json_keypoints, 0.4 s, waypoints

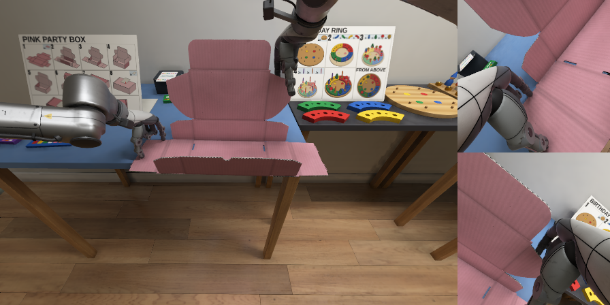R 649 -137 1003, -4 1 -100, 100 0 -4, 77, tips 6 -31 124, 17 79 124, 7 47 80, -11 43 71. L 609 239 817, -1 1 -100, -91 40 1, 51, tips 11 -7 134, 16 -102 135, 7 -47 77, -11 -44 68. Base. Head 0 41. Camera 138 -1 1206, 75 0 -66, 0 -100 0
{"right": {"points": [654.3, -138.1, 1123.2, 600.6, -137.5, 1005.4, 697.9, -137.3, 1001.3], "thumb": [6.3, -30.6, 123.6], "index": [16.8, 79.0, 123.7], "middle": [6.6, 46.9, 80.3], "ring": [-10.9, 43.3, 71.3]}, "left": {"points": [610.0, 237.7, 937.2, 576.2, 253.6, 817.7, 641.5, 224.7, 816.7], "thumb": [11.5, -7.2, 134.1], "index": [16.1, -102.5, 135.1], "middle": [7.1, -47.1, 76.8], "ring": [-10.5, -43.5, 68.3]}, "base": [0.0, 0.0, 0.000], "head": [-0.001, 0.721]}

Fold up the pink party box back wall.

{"right": {"points": [580.7, -138.2, 1109.9, 525.8, -137.9, 992.8, 622.5, -137.6, 987.4], "thumb": [5.8, -32.3, 123.0], "index": [16.8, 78.5, 123.6], "middle": [6.6, 46.9, 80.4], "ring": [-10.2, 43.3, 71.4]}, "left": {"points": [607.6, 240.5, 927.4, 573.1, 256.1, 807.5, 642.0, 225.9, 807.4], "thumb": [10.5, -2.6, 134.4], "index": [16.0, -100.8, 135.3], "middle": [7.1, -47.3, 77.9], "ring": [-10.5, -43.6, 70.2]}}
